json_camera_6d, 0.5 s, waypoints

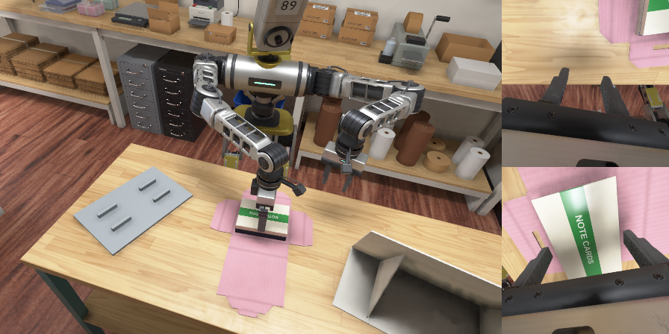R 39 130 886, -7 73 68, -17 66 -73, 110. L 246 48 884, -7 73 68, -87 -38 32, 50. Base. Camera 750, 7 -73 -68
{"right": {"position": [0.039, 0.130, 0.886], "rotation": [0.984, 0.162, -0.077, -0.166, 0.662, -0.731], "gripper": 0.110}, "left": {"position": [0.246, 0.048, 0.884], "rotation": [-0.486, 0.571, -0.662, -0.871, -0.375, 0.316], "gripper": 0.050}, "base": [0.000, 0.000, 0.000]}

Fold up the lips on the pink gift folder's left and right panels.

{"right": {"position": [0.005, 0.106, 0.871], "rotation": [0.837, 0.407, -0.367, -0.545, 0.552, -0.631], "gripper": 0.096}, "left": {"position": [0.240, 0.057, 0.883], "rotation": [-0.463, 0.580, -0.670, -0.884, -0.360, 0.298], "gripper": 0.050}, "base": [0.000, 0.000, 0.000]}
